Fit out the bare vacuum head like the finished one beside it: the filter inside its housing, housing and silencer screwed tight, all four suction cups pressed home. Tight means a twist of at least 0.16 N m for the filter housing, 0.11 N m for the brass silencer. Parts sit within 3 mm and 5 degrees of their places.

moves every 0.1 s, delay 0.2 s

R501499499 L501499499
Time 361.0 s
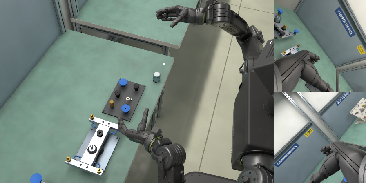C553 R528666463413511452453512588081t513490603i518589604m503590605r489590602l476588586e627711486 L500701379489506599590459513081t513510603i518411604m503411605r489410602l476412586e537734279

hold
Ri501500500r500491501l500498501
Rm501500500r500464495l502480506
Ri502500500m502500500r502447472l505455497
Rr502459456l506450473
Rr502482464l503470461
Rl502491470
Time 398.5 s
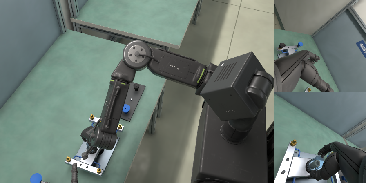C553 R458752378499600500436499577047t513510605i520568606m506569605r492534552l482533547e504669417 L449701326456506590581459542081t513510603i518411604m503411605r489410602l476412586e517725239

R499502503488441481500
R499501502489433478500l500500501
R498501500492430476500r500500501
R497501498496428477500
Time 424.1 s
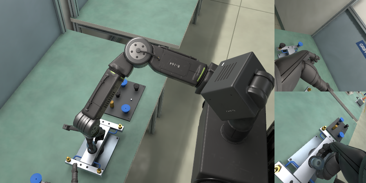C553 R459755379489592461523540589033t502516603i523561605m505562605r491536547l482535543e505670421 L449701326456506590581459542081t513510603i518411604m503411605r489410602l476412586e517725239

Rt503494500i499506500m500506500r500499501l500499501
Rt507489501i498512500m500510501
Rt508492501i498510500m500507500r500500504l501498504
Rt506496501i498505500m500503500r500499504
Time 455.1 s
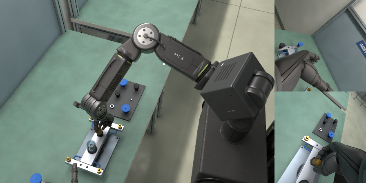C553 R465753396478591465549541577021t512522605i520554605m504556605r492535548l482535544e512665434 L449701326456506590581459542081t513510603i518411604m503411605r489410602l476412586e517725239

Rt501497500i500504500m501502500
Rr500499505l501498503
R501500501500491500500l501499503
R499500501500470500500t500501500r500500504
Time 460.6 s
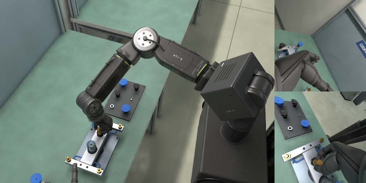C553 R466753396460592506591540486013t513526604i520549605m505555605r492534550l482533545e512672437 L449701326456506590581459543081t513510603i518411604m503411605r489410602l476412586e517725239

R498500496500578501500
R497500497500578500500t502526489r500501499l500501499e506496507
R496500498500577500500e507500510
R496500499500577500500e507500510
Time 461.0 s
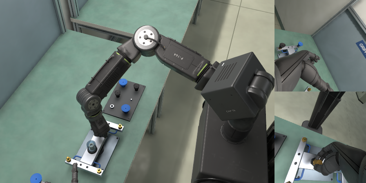C553 R466753396478591534549541423013t513526604i520549605m505555605r492534548l482534544e513671438 L449701326456506590581459542081t513510603i518411604m503411605r489410602l476412586e517726239

R496500500500577501500e507498509
R495500501500578501500r499501499l500501500e507499509
R496500502501578500500e506501508
R496500503500578500500e505500506
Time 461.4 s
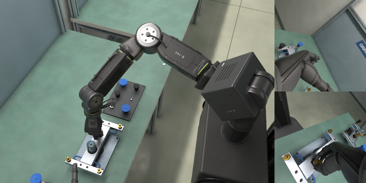C553 R466753395512591539475540412013t513526604i520549605m505555605r492535548l482535543e515670441 L449701326456506590581459542081t513510603i518411604m503411605r489410602l476412586e517725239

R497500504500577500500e504501505
R497500505501577500500e502499502
R498500506501578500500e499497498
R499500506501578500500e496496494
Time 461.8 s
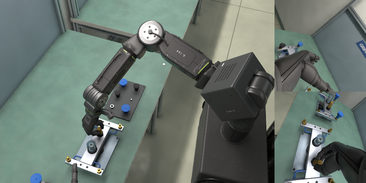C553 R465753395537591517418541460013t513526604i520549605m505555605r491536547l482535543e517670444 L449701326456506590581459542081t513510603i518411604m503411605r489410602l476412586e517726239

R501500506501578500500e496500495
R502500506500578499500
R502500506500578499500t500521492i498493498m500488495r500501499
R503500505500578499500t501520492i499494498m500488495e492499489
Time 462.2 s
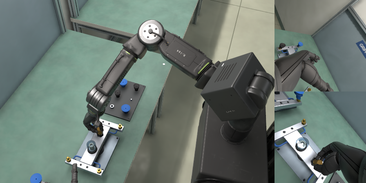C553 R464753395537591484416540536013t513526604i520549605m505555605r491536547l482535543e516670442 L449701326456506590581459542081t513510603i518411604m503411605r489410602l476412586e517725239

R504500505500578499500t504523491i499494498m499487495e491497487
R506499505500578499500t507526489i499494497m499485493e491495486
R505499504500569499500t510527489
R504499503500548499500t512526489m498483493
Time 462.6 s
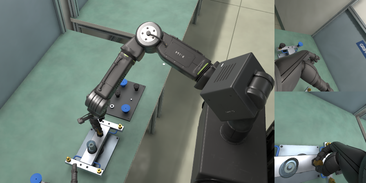C553 R464753396512591461471541586012t506526604i520546604m506556605r491536547l482535543e514669439 L449701326456506590581459542081t513510603i518411604m503411605r489410602l476412586e517725239

Rt515526489i498496499
hold
Rt516527488i499497499m499483492
hold
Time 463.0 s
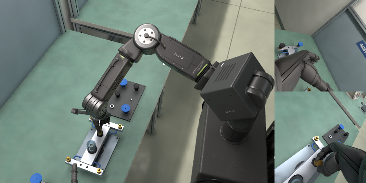C553 R464753396492591460517541590011t504527603i519544604m505556605r491536547l482535543e513669437 L449701326456506590581459542081t513510603i518411604m503411605r489410602l476412586e517725239

Rt518527488
Rt511517494i499498499m498489495
Rt501503500i499500500m499498500
Rt499499500i500501500m500501500
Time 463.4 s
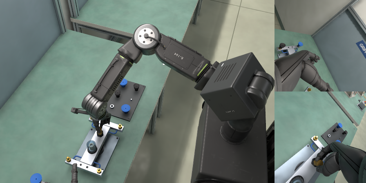C553 R464753396491592461519540590011t506527603i520544604m507556605r491536547l482535543e513669437 L449701326456506590581459542081t513510603i518411604m503411605r489410602l476412586e517725239

Rt499499500i500502500m500502500
Rt500499499i500502500m500503500
Rt501499499i500503500m500503500
Rt503494500i500512501m500507500r500499502l500499502
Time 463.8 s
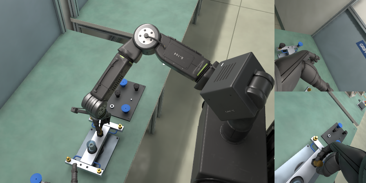C553 R464753396492591460519541589016t504523604i520546604m506557605r491536547l482535543e513669437 L449701326456506590581459542081t513510603i518411604m503411605r489410602l476412586e517725239

Rt507487500i501520501m500512500r500499503
Rt507484501i500522501m500515500r500498506l501498504
Rr500500504l500499503
Rm499504500r500500502l500500503
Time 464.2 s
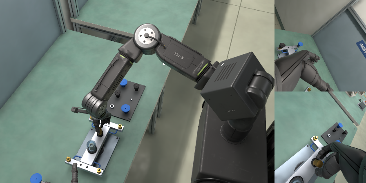C553 R464753396492591460519541589038t509514604i521562605m506567605r491535549l482534545e513669437 L449701326456506590581459542081t513510603i518411604m503411605r489410602l476412586e517725239

Rt501498500m499499500r500500502l500500502
Rt501500500
Rr500500502
R501499501501494500500l500500501
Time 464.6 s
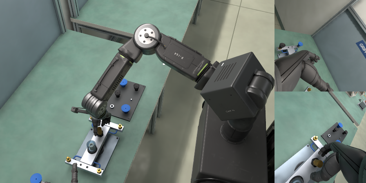C553 R464753396492591460519541589055t512506604i520572605m505573605r492534553l482533549e513669437 L449701326456506590581459542081t513510603i518411604m503411605r489410602l476412586e517725239

R500497500504478500500r500500501
R500492500507462500500
R499486499509451501500r500499501e501487496
R500481500510447502500e506481500
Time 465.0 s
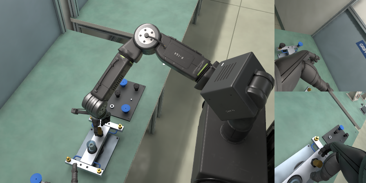C553 R464753396499592462502538592055t513506604i520572605m505573605r492535555l481533550e513668437 L449701326456506590581459543081t513510603i518411604m503411605r489410602l476412586e517725239

R503477505510446504500l501499500e513478508
R510480514509446505500e521481519
R518490526508446506500e533495537
R525503536507446507500e545520555
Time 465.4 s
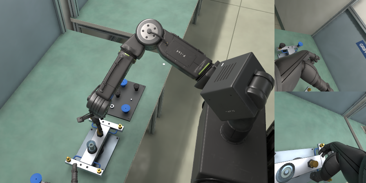C553 R465747398514596476449528581054t513506604i520572605m505573605r492534556l482533550e516662439 L449701326456506590581459542081t513510603i518411604m503411605r489410602l476412586e517725239

R529513543506445508500e559539566
R531518546505445509500e570547565
R532521548504445510500e580549557
R532522548502446511500e585543546
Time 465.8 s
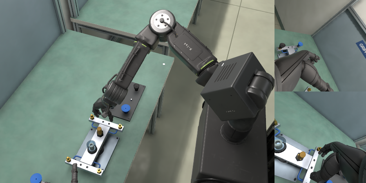C553 R472749411516598492409518538054t513506604i520572605m505573605r492534556l482533550e532670458 L449701326456506590581459542081t513510603i518411604m503411605r489410602l476412586e517725239

R533523548500446511500e585535534
R531522545499449511500e574527522
R526520540499455510500e557521512
R519514531498466508500e539515506
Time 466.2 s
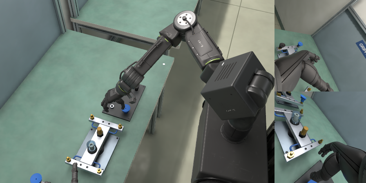C553 R482756426508600500402507480054t513506604i520572605m505573605r492534556l482533550e558682471 L449701326456506590581459542081t513510603i518411604m503411605r489410602l476412586e517725239

R510508520499479506500e521508503
hold
hold
hold
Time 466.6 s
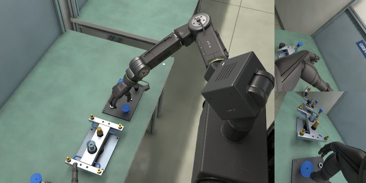C553 R486760434500600500412500452054t513506604i520572605m505573605r492534556l482533550e568686473 L449701326456506590581459543081t513510603i518411604m503411605r489410602l476412586e517725239

hold
hold
R509509497
R516518495
R517526495
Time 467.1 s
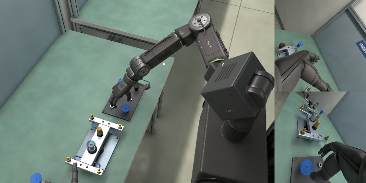C553 R486761434500600500412500452054t513506604i520572605m505573605r492534556l482533550e568686473 L449701326456506590581459543081t513510603i518411604m503411605r489410602l476412586e517725239

R513527496
R507520498
hold
hold
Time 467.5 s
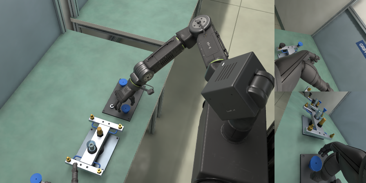C553 R490769433500600500412500452054t513506604i520572605m505573605r492534556l482533550e569688473 L449701326456506590581459543081t513510603i518411604m503411605r489410602l476412586e517725239

R501501499
hold
hold
hold
hold
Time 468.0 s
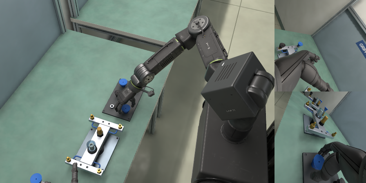C553 R491770433500600500412500452054t513506604i520572605m505573605r492534556l482533550e568689473 L449701326456506590581459543081t513510603i518411604m503411605r489410602l476412586e517725239

Rt500506500i500494500m500495500
hold
Rt500505500i500494500m500495500
Rt500504500i500495500m500495500
Rt500504500i500495500m500495500
Rt500504500i500496500m500495500
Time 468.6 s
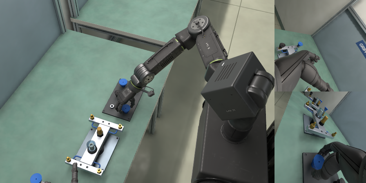C553 R491770433500600500412500452041t513512604i520565605m505567605r492534556l482533550e568689473 L449701326456506590581459543081t513510603i518411604m503411605r489410602l476412586e517725239

Rt500504500i500495500m500495500
Rt500504500i500496500m500495500
Rt500504500i500496500m500495500
Rt500499500i500501500m500495500
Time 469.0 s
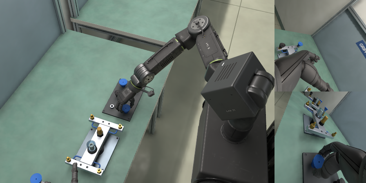C553 R491770433500600500412500452032t513516604i520560605m505560605r492534556l482533550e568689473 L449701326456506590581459543081t513510603i518411604m503411605r489410602l476412586e517725239

Rt500504499i500499499m500498499
Rt501509498i499496499m500497498r500500498l500501499
Rt501512498i499495499m500496498l501500498
Rt500509499r500500497l501500498
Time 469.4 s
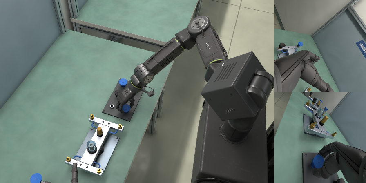C553 R491770433500600500412500452029t513517604i520559605m505559605r492534555l482533549e568689473 L449701326456506590581459543081t513510603i518411604m503411605r489410602l476412586e517726239

R501492499t500508499i499495500m500495499l501500498
R500478499i500494499m500494498r500500498l500500498
R495462494t500509498r500500498l500500498
R489450485r500500498l500500498
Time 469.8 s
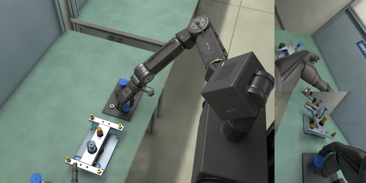C553 R491768433500600500412500452027t513519604i520558605m505558605r492533552l483533547e569688473 L449701326456506590581459543081t513510603i518411604m503411605r489410602l476412586e517726239

R480447474i499495499r500500498
R470450464t500510498r500500498l500501498
R463457456i499494499m500494498r500501498
R459465450500500501500
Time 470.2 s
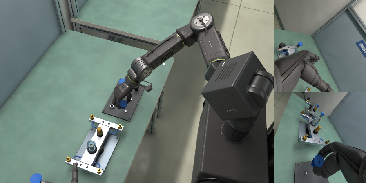C553 R485753427500600500412500452025t513520604i520557605m505558605r492533550l482533544e567685473 L449701326456506590581459543081t513510603i518411604m503411605r489410602l476412586e517726239

R457471447e438484483
R456477445499500502500e438485479
R455482444t501510498m500495499r500501499l500501499e436487473
R454486443e437491468
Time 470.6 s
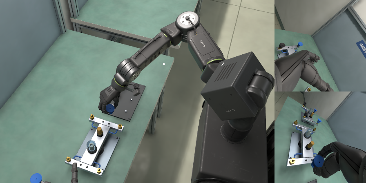C553 R472743411500600500412500452024t512520604i520556605m505557605r492534548l482534544e548680468 L449701326456506589581459543081t513510603i518411604m503411605r489410602l476412586e517726239

R454490443499500502500e439496464
R454494443e441499459
R454497443499500502500t501510498m500494498r499501499e444500454
R454501442499500502500
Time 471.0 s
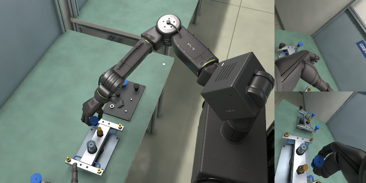C553 R457739393499600499412499452024t512520604i520556605m505557605r492535548l482535543e529678457 L449701326456506589581459543081t513510603i518411604m503411605r489410602l476412586e517725239

R455507444
R457512447499500502500
R464519456499500502500
R475525469
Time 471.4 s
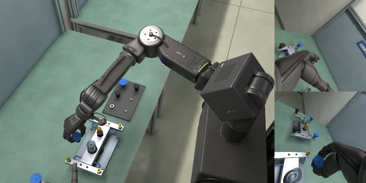C553 R443741374498600499413498452023t513521604i520556605m505556605r491536547l482535543e513679441 L449701326456506589581459543081t513510603i518411604m503411605r489410602l476412586e517726239

R487524483
R495517494
Re497503495
hold
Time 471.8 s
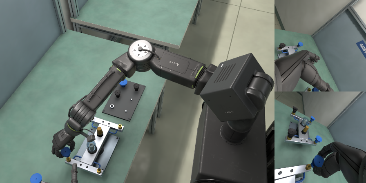C553 R437748366497600498413497452024t513520604i520556605m505556605r491536547l482535543e508685432 L449701326456506589581459543081t513510603i518411604m503411605r489410602l476412586e517726239

R501500501500500501500
hold
hold
R502501500501500501500
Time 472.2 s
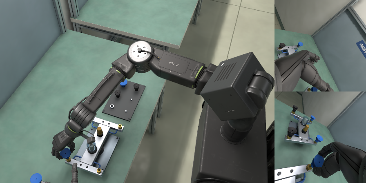C553 R436748366497600498413496452026t513519604i520557605m505557605r491536547l482535543e507684431 L449701326456506590581459542081t513510603i518411604m503411605r489410602l476412586e517725239

R503503500502500501500
R503505500503500501500
R503506500
R502506500
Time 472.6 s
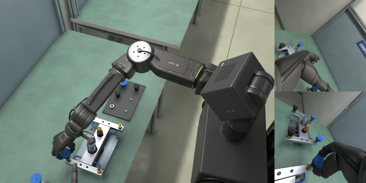C553 R437749366496600500413496451026t513519604i520557605m505557605r491536547l482535543e507685431 L449701326456506590581459542081t513510603i518411604m503411605r489410602l476412586e517725239

R502506501
R501504501
hold
hold
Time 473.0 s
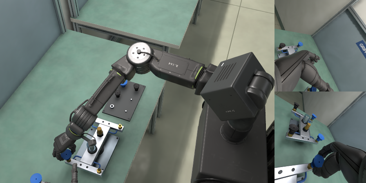C553 R437751366496600501413496451026t513519604i520558605m505558605r491536547l482535543e507686431 L449701326456506590581459542081t513510603i518411604m503411605r489410602l476412586e517725239

hold
R501503500t501517496i499491498m500491497
R501506500t501518496i499490498
R502509501
R501511501
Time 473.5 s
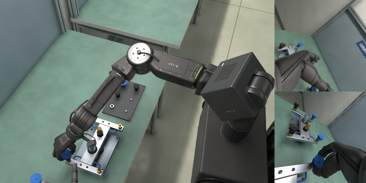C553 R437752366495600501413496451026t513519604i521557605m505557605r491536547l482535543e507686431 L449701326456506590581459542081t513510603i518411604m503411605r489410602l476412586e517725239

R501512501
R501513501
R501513501
R501511501
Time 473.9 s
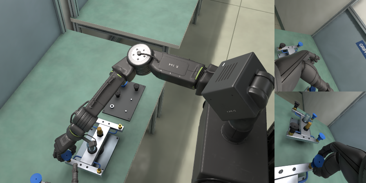C553 R437753366495600501413496451026t512519604i521557605m505557605r491536547l482535543e507687430 L450700326456506590581459542081t513510603i518411604m503411605r489410602l476412586e517725239

R501504501
R501501501
R501498501
R501496501
hold
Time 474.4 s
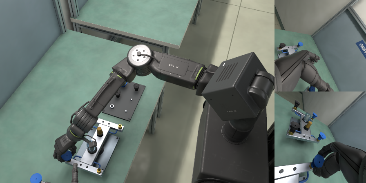C553 R437754366495600501413496451026t512519604i521557605m505557605r491536547l482535543e507688430 L449701326456506590581459542081t513510603i518411604m503411605r489410602l476412586e517726239

R501496501
hold
hold
Rt501514497i498493498m500492497
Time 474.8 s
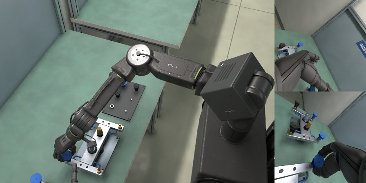C553 R437754366496600501413497451026t512519604i521557605m505558605r491536547l482535543e507687431 L449701326456506590581459542081t513510603i518411604m503411605r489410602l476412586e517725239

Rt500505499i499498499m500497499
Rt500499500i500501500m500501500
Rt500499500i500501500m500501500
R502497500t500499500i500502500m500502500
Rt500499500i500502500m500502500
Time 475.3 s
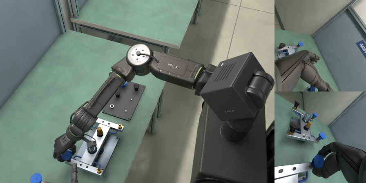C553 R437753366496600501413496451030t513517604i521559605m506559606r491536547l482535543e507687431 L449701326456506590581459542081t513510603i518411604m503411605r489410602l476412586e517725239

Rt500496500i500507500m500506500r500499501l500500501
Rt500489500i499513500m500513499r500498503
Rt500488500m500512499r500499505l500499503
Rt500494500m500506500l501498505
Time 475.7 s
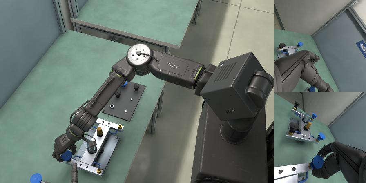C553 R437753366495600501413496451039t512513605i521564606m506564606r491535548l482535543e507687431 L449701326456506590581459542081t513510603i518411604m503411605r489410602l476412586e517725239

Rt500499500i500501500m500501500r500500502
Rt500502500r500500502l500500503
R502497501l500500501
R503487504r500500502l500500501
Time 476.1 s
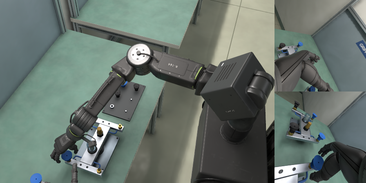C553 R437753366495600501413496451056t512505605i520573606m506573605r491534552l482533548e507687431 L449701326456506590581459542081t513510603i518411604m503411605r489410602l476412586e517725239

R506476510500502500500
R513474525500505500500r500500502l500500501e514481523
R521477542499508500500e523481535
R528486556499511499500l501500501
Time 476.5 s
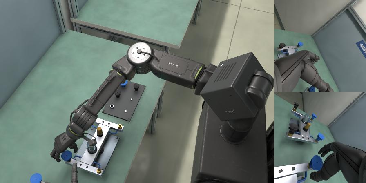C553 R438749367495600501412496452054t512506605i520573606m506573605r491534554l482533549e509684434 L449701326456506590581459542081t513510603i518411604m503411605r489410602l476412586e517725239

R532493563500512499500
R533498565500512499500
R533502565500512499500
R533504566500513498500e545500539
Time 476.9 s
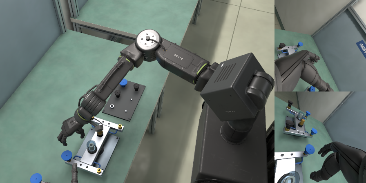C553 R445744384495600501407496462054t512506605i520573606m506573605r491534555l482533550e519681448 L449701326456506590581459542081t513510603i518411604m503411605r489410602l476412586e517726239

R533506565500513498500e546501535
R533507565500513498500e548501532
R533509565500512499500e550504529
R533509565500512499500e550505525
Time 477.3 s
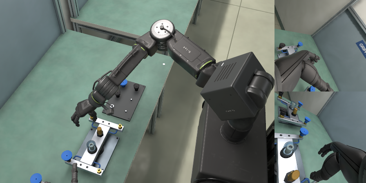C553 R455746405497600501403497476054t512506605i520573606m506573605r491534555l482533550e534681461 L449701326456506590581459542081t513510603i518411604m503411605r489410602l476412586e517725239

R533510565500512499500e551505522
R533510565500513499500
R533511564500513499500
R532511564500513499500
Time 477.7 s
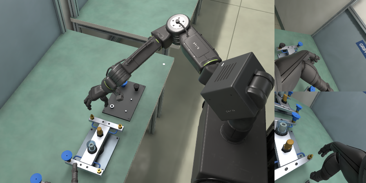C553 R464749426497600501401498489054t512506605i520573606m506573605r491534555l482533550e550683469 L449701326456506590581459542081t513510603i518411604m503411605r489410602l476412586e517726239

R532512564500512499500
R532513564500512499500
R532514563500512499500
R531515561500512499500
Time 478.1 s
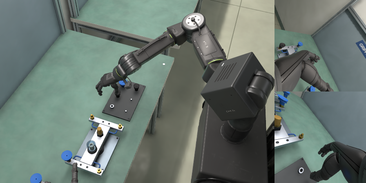C553 R474752447498600501400498503054t512506605i520573606m506573605r491534555l482533550e566685473 L449701326456506590581459542081t513510603i518411604m503411605r489410602l476412586e517726239

R529516557500512499500
R525516548500510499500
R519514537500507500500
R513510523500504500500
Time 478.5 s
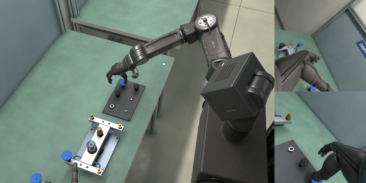C553 R482757466499600500401499515054t512506605i520573606m506573605r491534555l482533550e576687474 L449701326456506590581459542081t513510603i518411604m503411605r489410602l476412586e517726239

hold
hold
hold
hold
